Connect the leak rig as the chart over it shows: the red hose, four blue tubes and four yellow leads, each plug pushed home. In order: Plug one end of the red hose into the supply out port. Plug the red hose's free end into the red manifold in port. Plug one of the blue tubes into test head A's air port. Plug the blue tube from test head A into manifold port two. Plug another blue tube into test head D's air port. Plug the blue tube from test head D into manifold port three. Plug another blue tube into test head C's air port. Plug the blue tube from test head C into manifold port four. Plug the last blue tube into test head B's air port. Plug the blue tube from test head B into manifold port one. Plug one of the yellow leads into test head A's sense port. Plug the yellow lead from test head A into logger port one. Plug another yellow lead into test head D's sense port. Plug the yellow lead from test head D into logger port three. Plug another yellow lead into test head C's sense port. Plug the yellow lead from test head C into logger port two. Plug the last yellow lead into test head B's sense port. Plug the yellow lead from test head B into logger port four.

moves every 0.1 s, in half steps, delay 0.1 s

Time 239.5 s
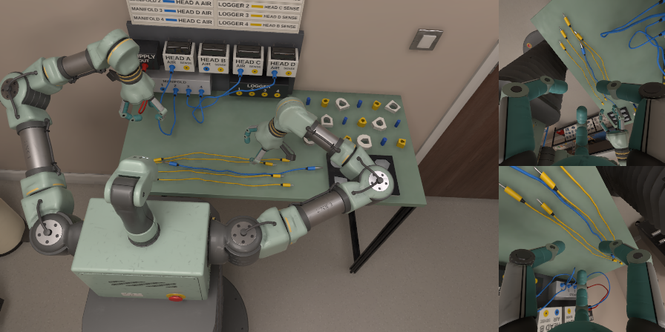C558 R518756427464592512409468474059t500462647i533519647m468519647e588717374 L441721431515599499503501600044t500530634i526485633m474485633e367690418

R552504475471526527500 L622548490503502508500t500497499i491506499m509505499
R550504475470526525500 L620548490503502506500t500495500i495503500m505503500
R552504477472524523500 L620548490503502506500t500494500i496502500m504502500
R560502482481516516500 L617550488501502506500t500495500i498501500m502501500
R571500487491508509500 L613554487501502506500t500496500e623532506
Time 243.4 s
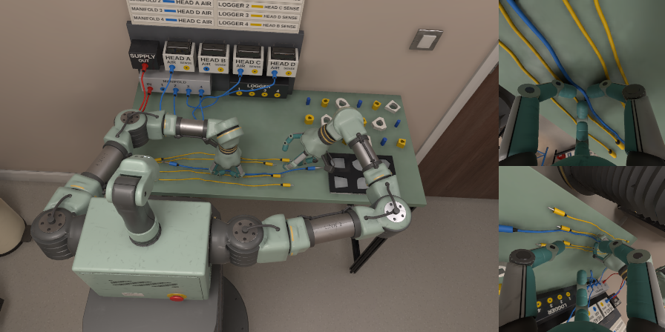C558 R545757421445584500416446503059t500462647i533519647m468519647e595719353 L494792428500600499511501599018t500517633i515492632m484492632e423731425

Lt500495500i500499500m500499500
Lt500495500
Lt500495499
Lt500495500
Lt500496500
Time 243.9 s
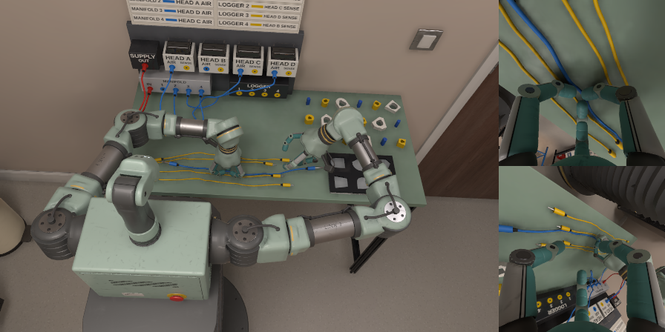C558 R545758421445584500416446503059t500462647i533519647m468519647e595719353 L494792428500600499511501599013t500508632i515491633m484491633e423731425

Lt500499500
Lt500499498i497503498m504502498
Lt500497498i495504497m506503497
hold
hold
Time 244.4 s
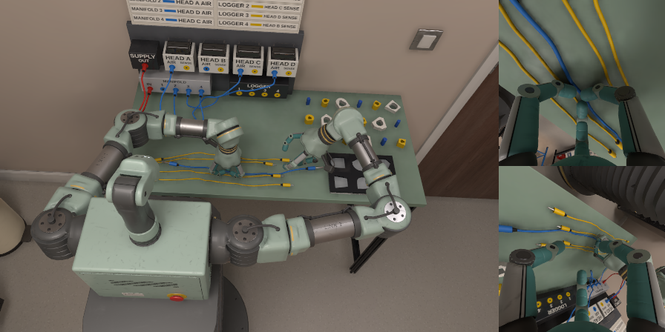C558 R545758421445584500416445503059t500462647i533519647m468519647e595719353 L494792428500600499511501599011t500506632i515492632m485492632e423731425

hold
hold
L498476496
L500448496
L499416494
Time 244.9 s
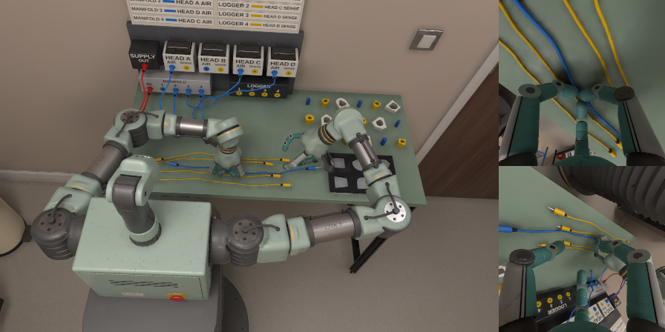C558 R545758421445584500416446503059t500462647i533519647m468519647e595719353 L494791428500600499511501599009t500506632i514492632m487492632e423730425

L499398492502498500500t500497498i496502498m503502499
L495384492i496502498
L495374494500496500500
L497366494t500497498m501501499e505416491
L499364494
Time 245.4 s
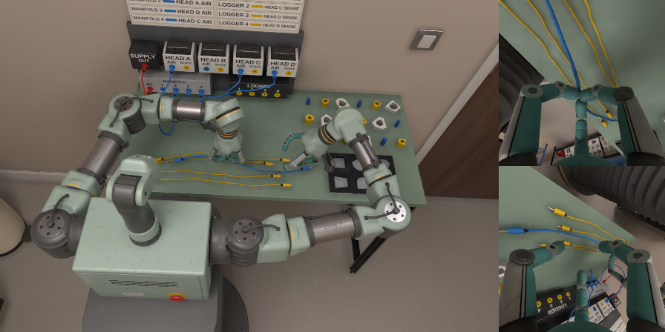C558 R545757421445584500416445503059t500462647i533519647m468519647e595719353 L494768427500600500509500600004t500504632i512494631m490494630e423715425

L499364494500498500500
L498364496i497502499
L498366496500498500500
L500366496500498500500m501502500
L497366494500496500500
